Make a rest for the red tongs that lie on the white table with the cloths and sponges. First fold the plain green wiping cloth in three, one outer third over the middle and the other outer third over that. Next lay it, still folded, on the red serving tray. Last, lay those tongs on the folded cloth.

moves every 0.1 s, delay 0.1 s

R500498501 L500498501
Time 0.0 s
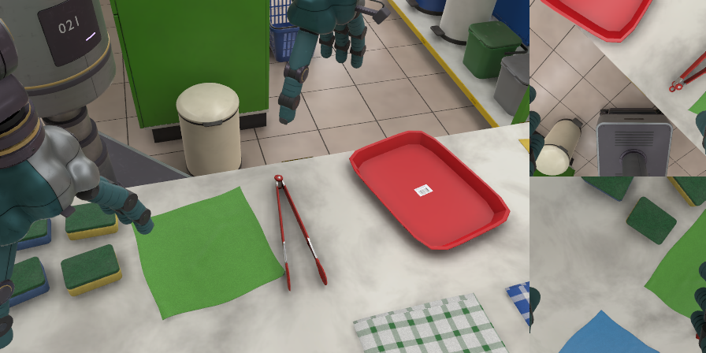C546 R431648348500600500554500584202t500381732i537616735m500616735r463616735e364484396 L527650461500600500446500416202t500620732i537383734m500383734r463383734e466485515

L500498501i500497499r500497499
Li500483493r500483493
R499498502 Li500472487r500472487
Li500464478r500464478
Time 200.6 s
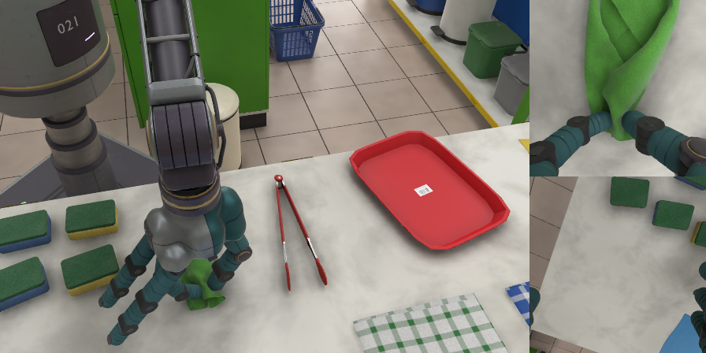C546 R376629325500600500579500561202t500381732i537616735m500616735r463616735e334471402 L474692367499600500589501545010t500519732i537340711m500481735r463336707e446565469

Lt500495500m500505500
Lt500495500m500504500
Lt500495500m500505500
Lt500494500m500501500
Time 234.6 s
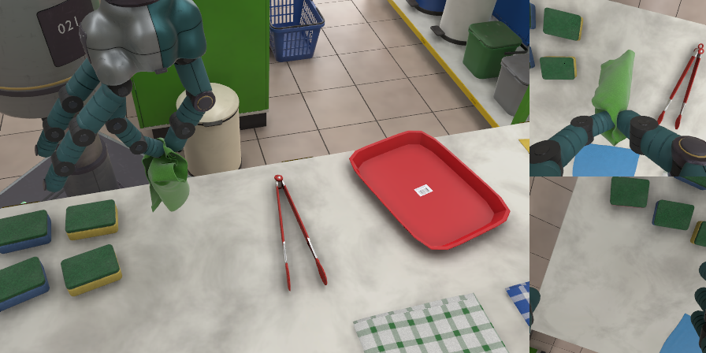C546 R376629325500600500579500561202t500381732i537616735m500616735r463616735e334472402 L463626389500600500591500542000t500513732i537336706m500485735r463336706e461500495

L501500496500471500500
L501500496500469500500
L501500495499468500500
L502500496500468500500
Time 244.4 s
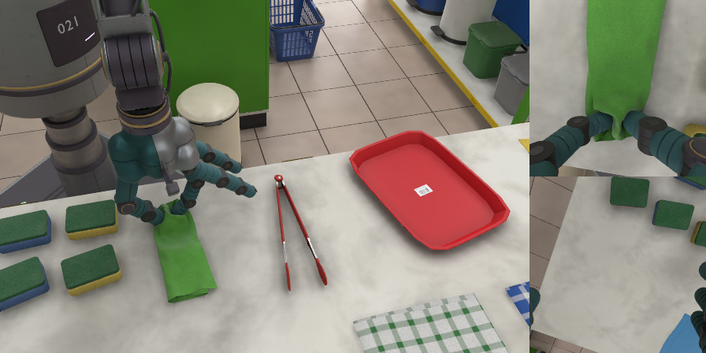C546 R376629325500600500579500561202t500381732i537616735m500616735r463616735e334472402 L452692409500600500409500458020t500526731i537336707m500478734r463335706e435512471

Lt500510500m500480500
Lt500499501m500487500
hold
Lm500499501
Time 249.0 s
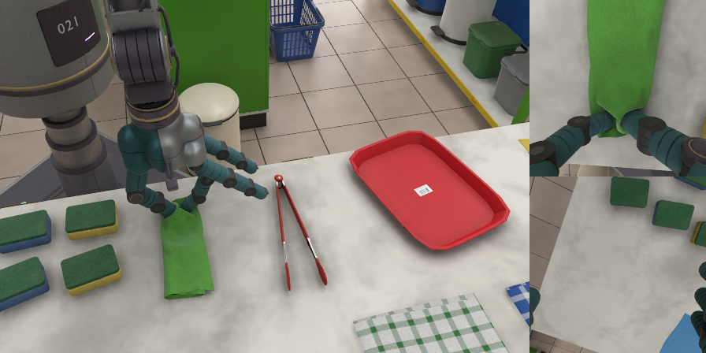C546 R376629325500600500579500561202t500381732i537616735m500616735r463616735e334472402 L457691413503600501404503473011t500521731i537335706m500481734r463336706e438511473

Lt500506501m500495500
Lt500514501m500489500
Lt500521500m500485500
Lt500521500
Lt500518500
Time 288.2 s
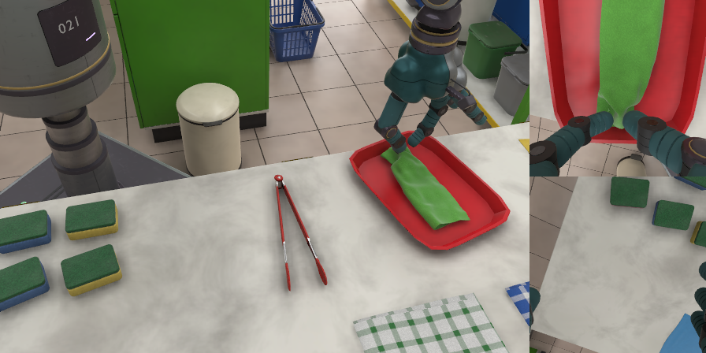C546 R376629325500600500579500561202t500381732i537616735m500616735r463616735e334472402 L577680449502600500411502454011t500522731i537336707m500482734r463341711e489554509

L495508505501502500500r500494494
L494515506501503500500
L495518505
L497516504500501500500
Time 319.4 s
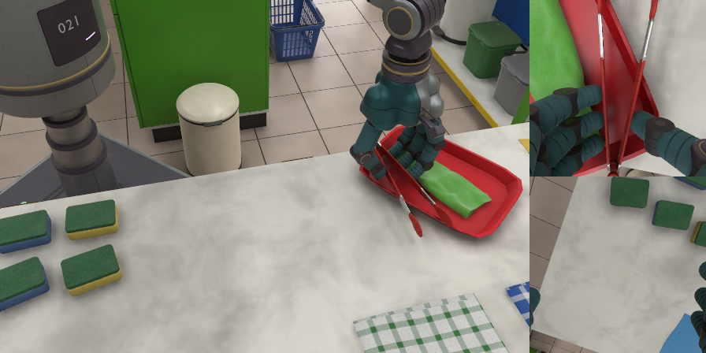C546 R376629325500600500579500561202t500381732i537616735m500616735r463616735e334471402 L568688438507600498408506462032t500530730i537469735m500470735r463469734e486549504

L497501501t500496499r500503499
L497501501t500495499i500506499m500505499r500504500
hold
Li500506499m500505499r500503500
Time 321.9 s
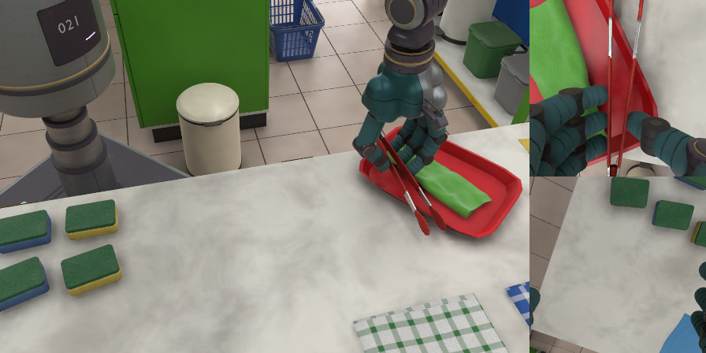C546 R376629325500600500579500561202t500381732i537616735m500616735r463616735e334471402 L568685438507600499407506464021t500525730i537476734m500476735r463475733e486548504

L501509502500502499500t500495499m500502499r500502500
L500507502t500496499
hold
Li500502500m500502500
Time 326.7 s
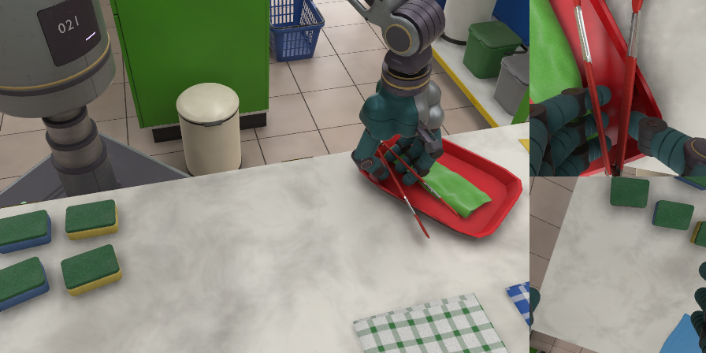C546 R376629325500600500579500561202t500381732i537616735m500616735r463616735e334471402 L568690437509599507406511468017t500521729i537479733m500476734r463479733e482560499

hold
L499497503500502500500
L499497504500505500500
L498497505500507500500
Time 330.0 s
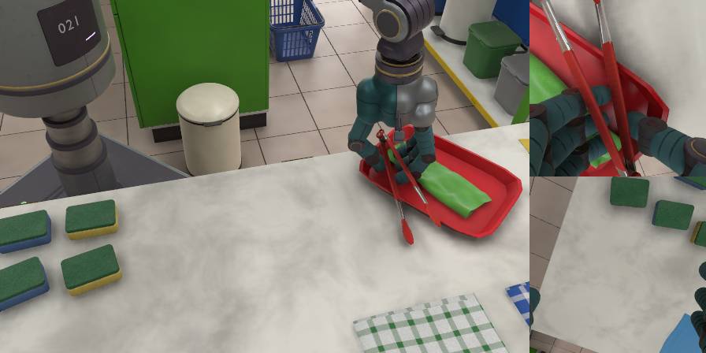C546 R376629325500600500579500561202t500381732i537616735m500616735r463616735e334471402 L568689440512599501402511514017t500521729i537480733m500476734r463479733e486545505

L500497502499496500500t500518502i500485501m500489500r500487501
L501497503499494500500t500519502i500483501m500487500r500485501
L501497502499493500500t500512501i500489501m500491500
L501498503499493500500t500508501i500494501
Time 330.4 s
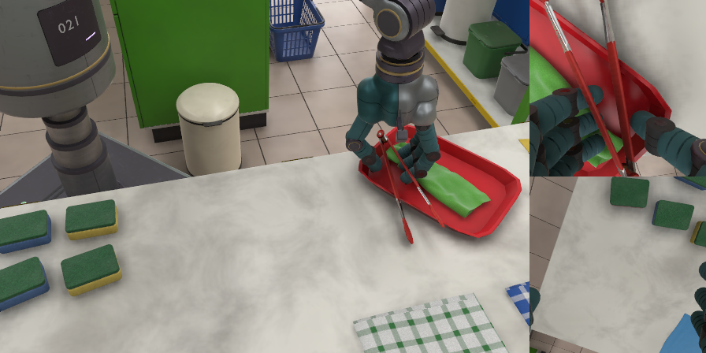C546 R376629325500600500579500561202t500381732i537616735m500616735r463616735e334471402 L568689441512599500401511509040t500534731i537467734m500466734r463468734e486545505

L501498502499492500500t500505501i500497501
L501498503500493500500i500500501r500499500
L501498502500493500500i500501500
L501497502499493500500
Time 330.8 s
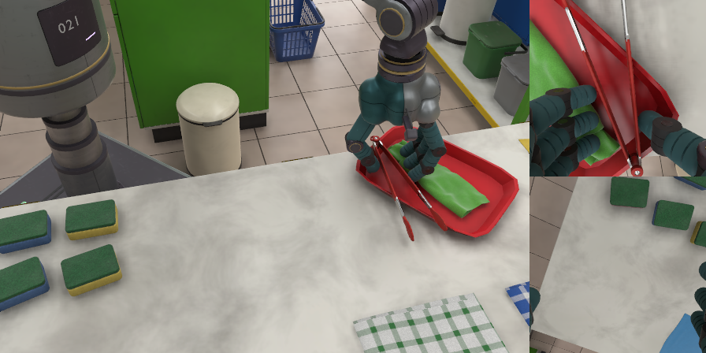C546 R376629325500600500579500561202t500381732i537616735m500616735r463616735e334471402 L569689441511599501401511499051t500541732i537461735m500462734r463463734e486546505

L501497502499493500500t500501500
L502496503499493500500t500499500
L501496502499493500500t500498500
L502496502499493500500
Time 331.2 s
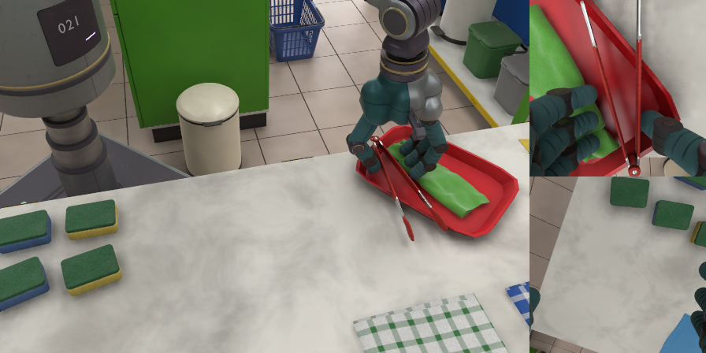C546 R376629325500600500579500561202t500381732i537616735m500616735r463616735e334471402 L570689441511599501401511489052t500542732i537462735m500462734r463463734e486547505

L502496502499493500500
L502497503499493500500
L502497503499493500500
L501497502500494500500
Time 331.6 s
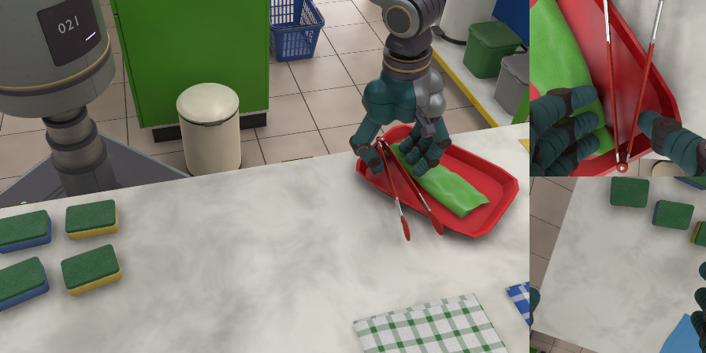C546 R376629325500600500579500561202t500381732i537616735m500616735r463616735e334471402 L571688442511599501403510478050t500541732i537462735m500462734r463463734e486547505

L500497502500497500500
hold
hold
hold
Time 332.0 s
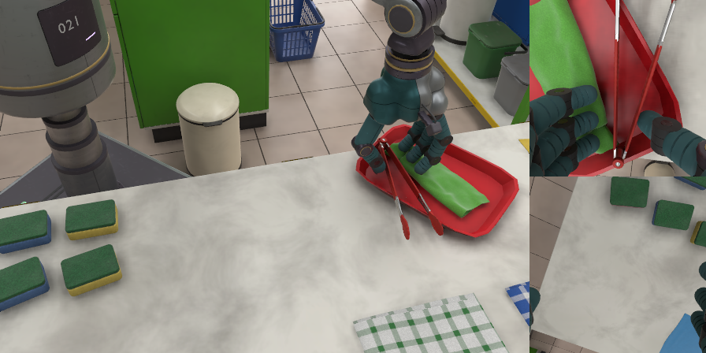C546 R376629325500600500579500561202t500381732i537616735m500616735r463616735e334471402 L571687442510599501404510473050t500541732i537462735m500462734r463463734e486548504

L498497496499500502500t500497500i500502500m500502500r500502500
L497496491498500504500t500497499i500501500m500501500r500501500
L497496487497500505500t500492498i500504499m500504499r500503499
L498497488497500504500t500498500i500501500m500501500r500501500
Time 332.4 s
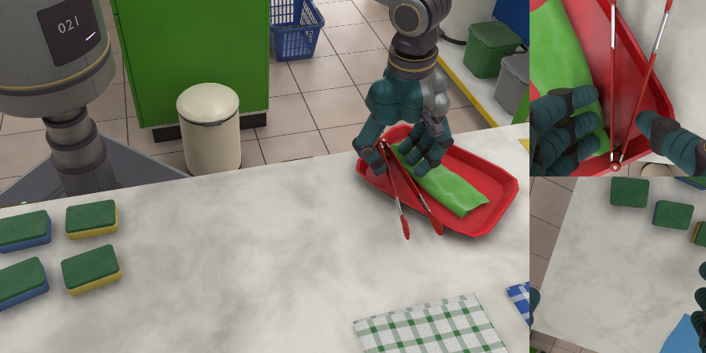C546 R376629325500600500579500561202t500381732i537616735m500616735r463616735e334471402 L571687439507600500404507473047t500538732i537463735m500463734r463464734e486551504

L498498488496501503500t500495499i500503500m500502500r500502500
L499498490496501501500t500502501i500501501m500500501r500501501
L499498495497500500500i500501500
hold
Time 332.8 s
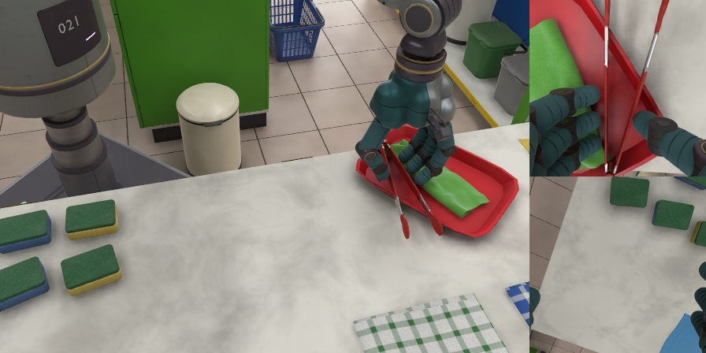C546 R376629325500600500579500561202t500381732i537616735m500616735r463616735e334471402 L571686434503600496404502474042t500535731i537465735m500465735r463465735e485561504

hold
hold
hold
hold
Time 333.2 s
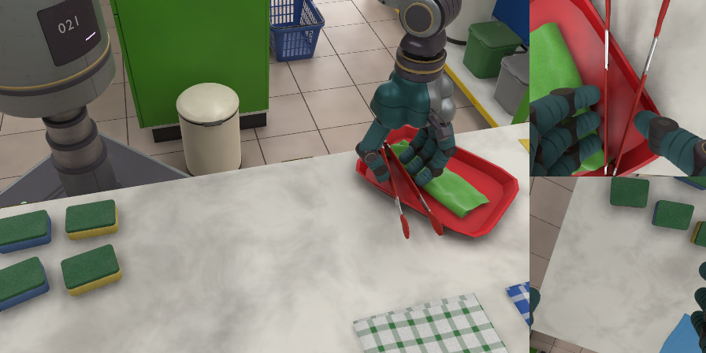C546 R376629325500600500579500561202t500381732i537616735m500616735r463616735e334471402 L571686433504600495404502473044t500537732i537466734m500465735r463465735e485560504

L497499502t500502500
hold
hold
hold
L499499503500500499500t500499500i500503500m500504499r500503499
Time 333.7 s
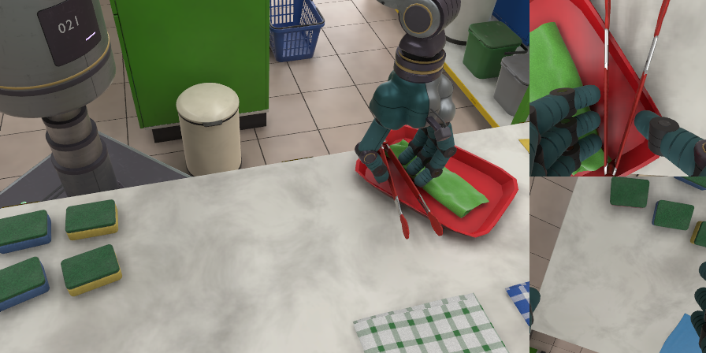C546 R376629325500600500579500561202t500381732i537616735m500616735r463616735e334471402 L571687433504600495404502473044t500537732i537466734m500465735r463465735e485560504

L500500503501500498500t500496500i500505500m500506500r500506500
L501501503501500497500
L501502502502500497500t500500501i500504500m500504500r500504500
L501502502502500497500t500496499i500501499m500501499r500501499
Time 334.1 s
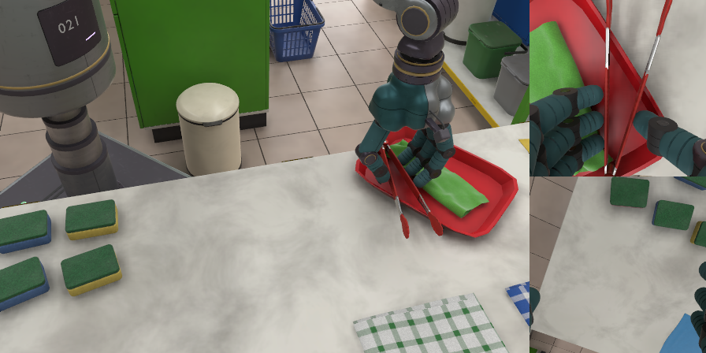C546 R376629325500600500579500561202t500381732i537616735m500616735r463616735e334471402 L571688433505600496404504473037t500535732i537470734m500469735r463470735e485559504

L500503502503500497500t500486496i500506498m500506498r500507498
L499502502502500497500t500479493i500509497m500510497r500510497
L498502502t500482494m500509497
Lt500488496i500506499m500507498r500508498
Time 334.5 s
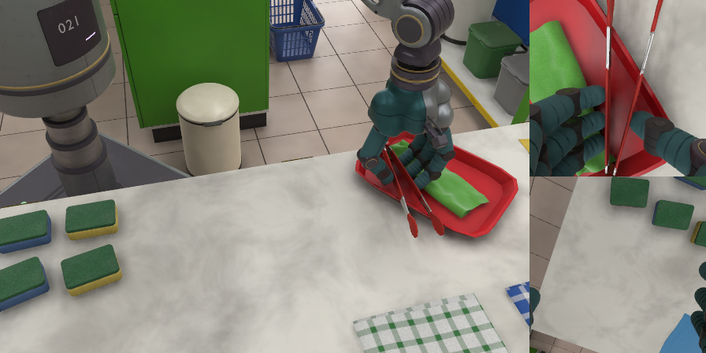C546 R376629325500600500579500561202t500381732i537616735m500616735r463616735e334471402 L572689434509600499404508474025t500527730i537475733m500474733r463473734e483561501

Lt500496499i500503500m500503500r500505499
Lt500500501i500501501m500501501r500503500
Lt500502502i500499501r500501500
Lt500504502i500499501m500500501r500501501
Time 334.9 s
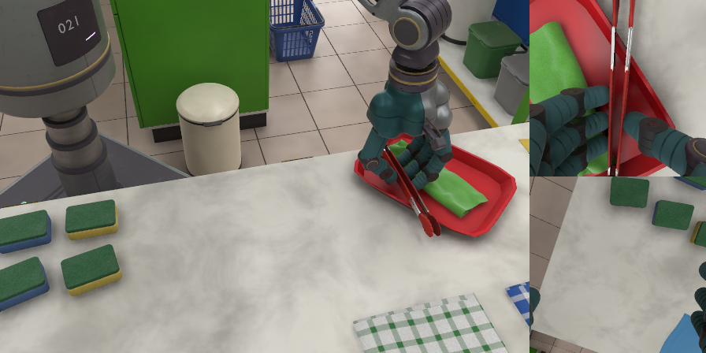C546 R376629325500600500579500561202t500381732i537616735m500616735r463616735e334471402 L572690434510600499404509474016t500522728i537478733m500477733r463476733e483561501

Lr500501500
Lr500502500
hold
L496499501499500501500t500500501r500501500
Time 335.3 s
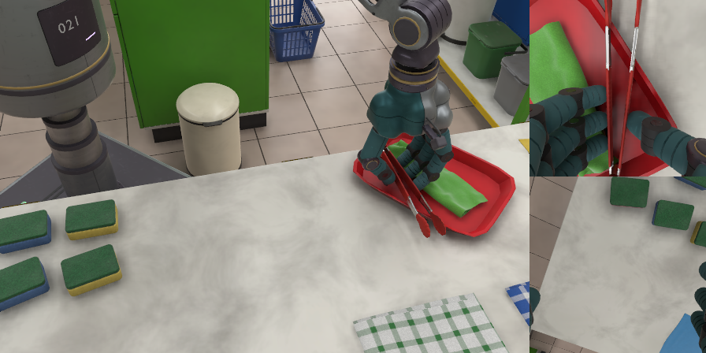C546 R376629325500600500579500561202t500381732i537616735m500616735r463616735e334471402 L572690434510600499404509474022t500526731i537476734m500476734r463476734e483561501

L496499500498500502500t500501501i500501500m500501500
L497500500496500502500
L498501501496500502500
L498501502496500502500
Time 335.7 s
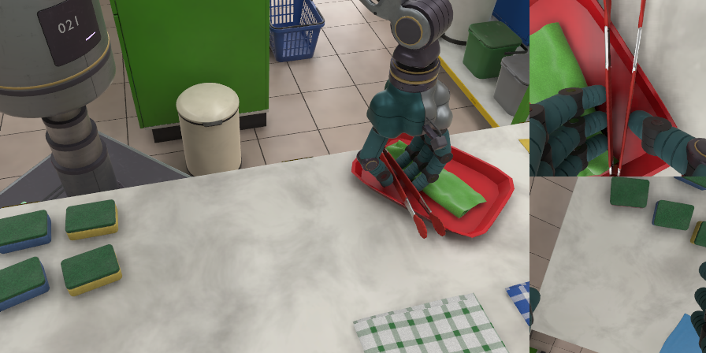C546 R376629325500600500579500561202t500381732i537616735m500616735r463616735e334471402 L571690433508600497404507473025t500528732i537475735m500475735r463476735e484561502

L498501502497500502500
hold
Lm500501500
Lt500499500
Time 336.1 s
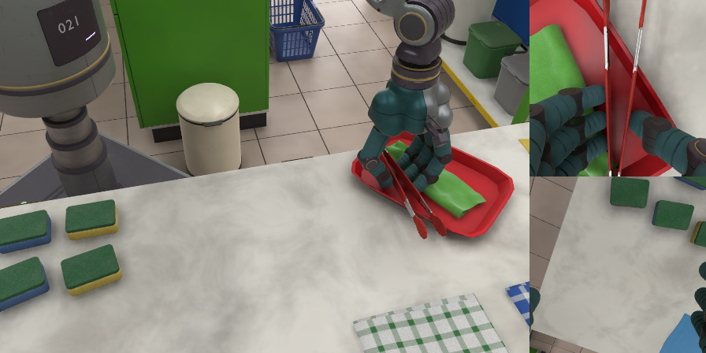C546 R376629325500600500579500561202t500381732i537616735m500616735r463616735e334471402 L571691433506600493404504473025t500529732i537475735m500475735r463476734e486561504

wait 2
L498499503500501500500t500493498i500505499m500504499r500503499
L498499503501502500500t500487495i500508498m500507498r500507498
L498499502501503499500t500480492i500511496m500511496r500510496
L498498502501503499500t500484494i500509497m500509497r500508498
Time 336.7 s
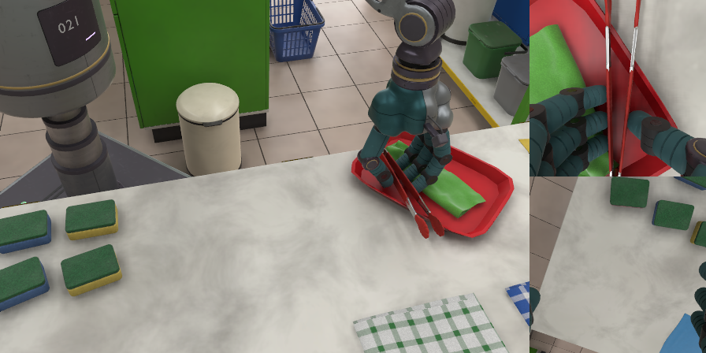C546 R376629325500600500579500561202t500381732i537616735m500616735r463616735e334471402 L571691433505600494403504475018t500524731i537478734m500478734r463479734e485562504

Lt500486495i500508498m500508498r500507498
L499497502500501499500t500493498i500505499m500504499r500504500
L499497502t500495498i500504499
Lt500494498i500504499
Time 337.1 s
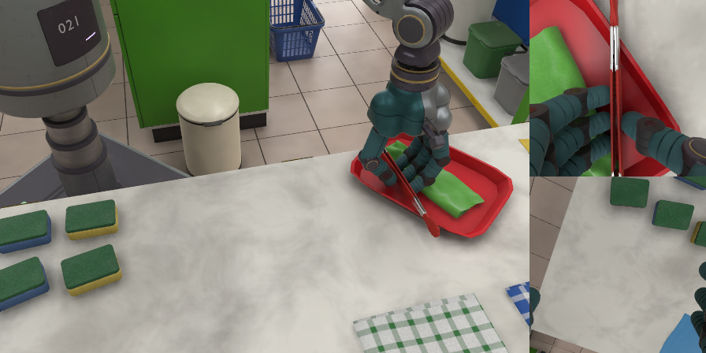C546 R376629325500600500579500561202t500381732i537616735m500616735r463616735e334471402 L571691433507600494403505477008t500519729i537482733m500482733r463482733e485562504

Lt500493498i500505499m500504499
hold
hold
hold
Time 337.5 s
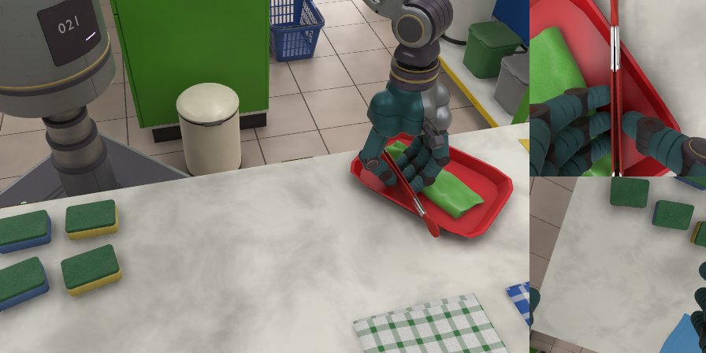C546 R376629325500600500579500561202t500381732i537616735m500616735r463616735e334471402 L571691433507600494403505477009t500519730i537482734m500482733r463482733e485561504

Lt500492497i500505498m500505498r500505498
hold
hold
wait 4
L499493502
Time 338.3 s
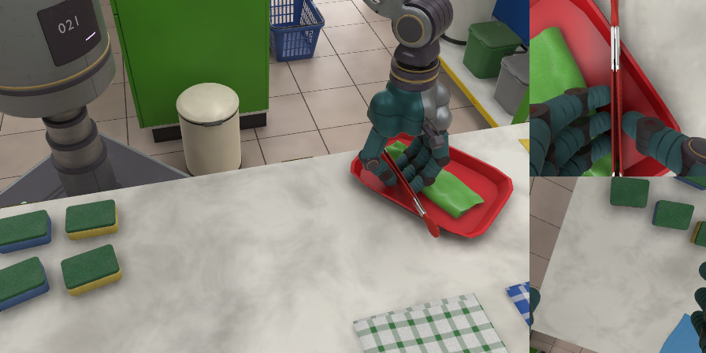C546 R376629325500600500579500561202t500381732i537616735m500616735r463616735e334471402 L571691433507600494403505477008t500519730i537482733m500482733r463482733e485561504

L498488502
L499485502
L499484502499500501500
L499485503
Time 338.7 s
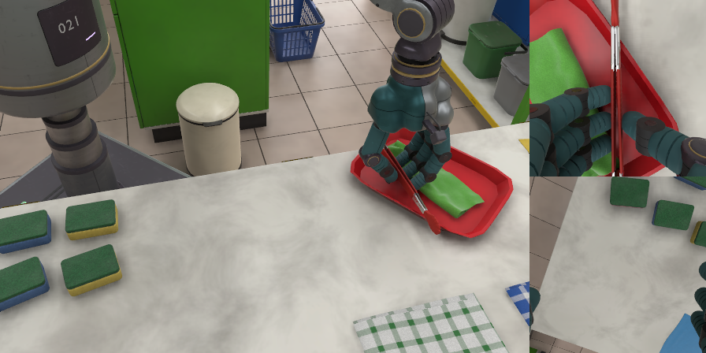C546 R376629325500600500579500561202t500381732i537616735m500616735r463616735e334471402 L571687433506600494403505477008t500519730i537482733m500482733r463482733e486556504

L499487503
L498490502
Lt500490496i500506498m500506498r500506498
Lt500488495i500507498m500507498r500507498
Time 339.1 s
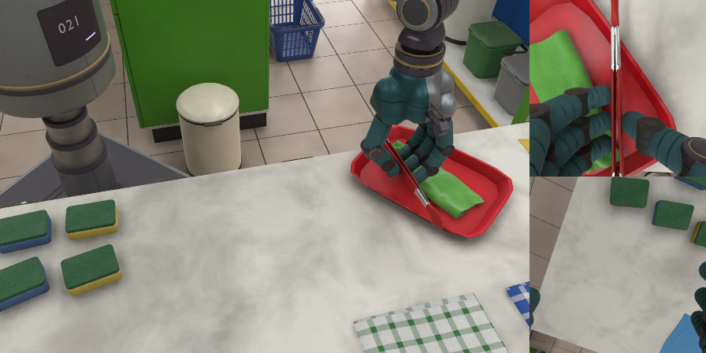C546 R376629325500600500579500561202t500381732i537616735m500616735r463616735e334471402 L571684433506600494403504477008t500519730i537482733m500482733r463482733e486553505

Lt500486495i500508498m500508498r500508498
Lr500507498
Lt500486494i500509497r500508497
Lm500509497
L502496504499496499500
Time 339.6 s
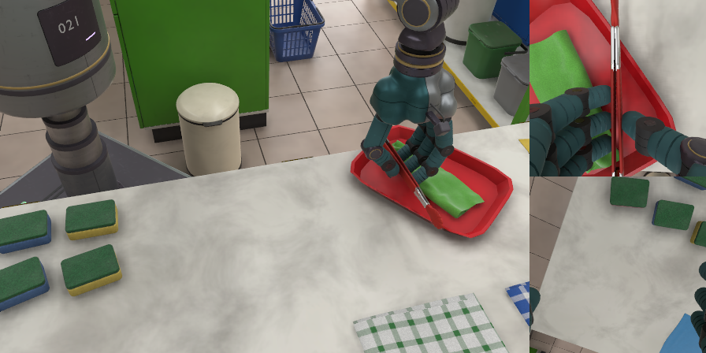C546 R376629325500600500579500561202t500381732i537616735m500616735r463616735e334471402 L571684433506600494403504477007t500518730i537483734m500483734r463483734e486554505

L506495507499493498500
L510493508499490498500
L511493509499490498500
L511495509499489498500
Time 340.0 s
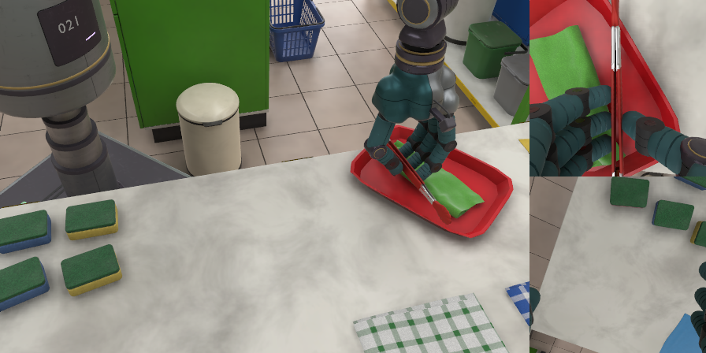C546 R376629325500600500579500561202t500381732i537616735m500616735r463616735e334471402 L574683434508599494405506469007t500519730i537483734m500483734r463483733e486552505

L510497508499490498500
L510498508500490498500
L511498508500490498500
L511499508500489497500
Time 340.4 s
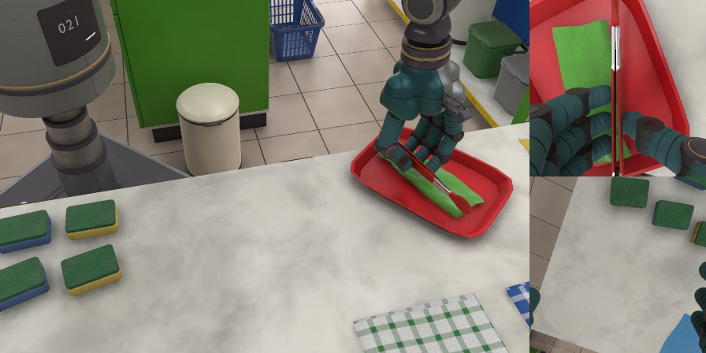C546 R376629325500600500579500561202t500381732i537616735m500616735r463616735e334471402 L578682437511599495411507455007t500519730i537483734m500483734r463483733e487553506

L510500508500489497500
L509500508500490497500
L509499508500492498500
L505499506499495498500
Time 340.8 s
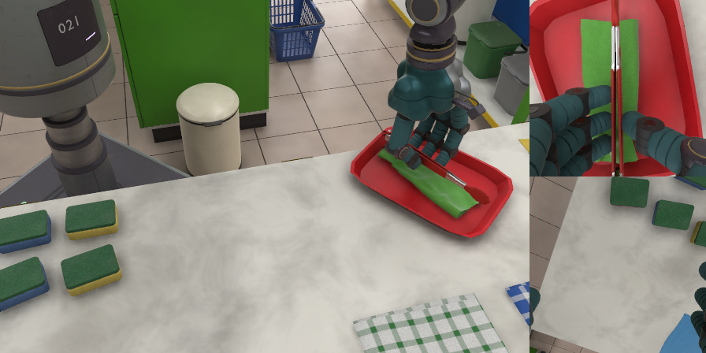C546 R376629325500600500579500561202t500381732i537616735m500616735r463616735e334471402 L583683440514599497419510442007t500519730i537483734m500483734r463483733e486556505

L501499504
hold
hold
hold
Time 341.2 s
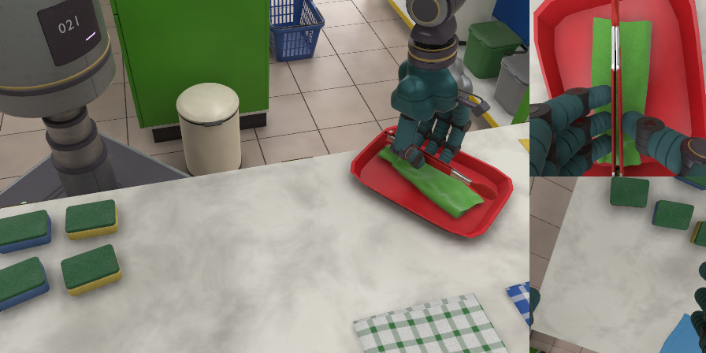C546 R376629325500600500579500561202t500381732i537616735m500616735r463616735e334471402 L585684441516599497422511439007t500519730i537483734m500483734r463483733e487556505

L499497502500500500500
hold
hold
hold
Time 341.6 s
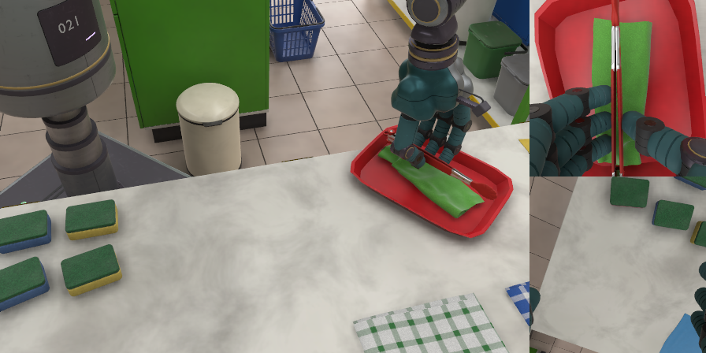C546 R376629325500600500579500561202t500381732i537616735m500616735r463616735e334471402 L585683441516599497422511439007t500519730i537483734m500483734r463483733e486557505

Re501508500
Re501511502 L498497502e500513501
R499497502e500513503 Le501513501
Re500511503 Le501510500
